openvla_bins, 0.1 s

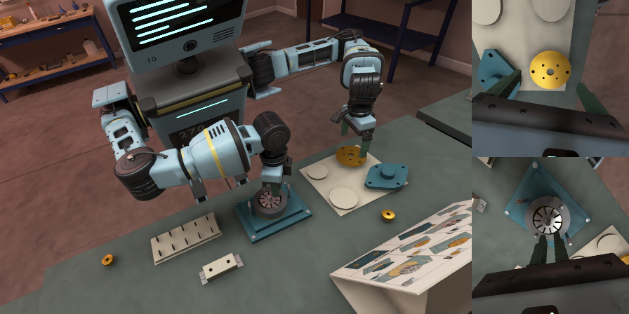R 114 91 721, 16 72 67, 24 -69 69, 15. L 390 -48 853, 16 73 67, -17 -64 75, 110. Base. Camera 676, -16 -73 -67

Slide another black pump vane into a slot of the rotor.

127 126 126 128 128 128 34 128 128 128 128 128 128 255 128 128 128
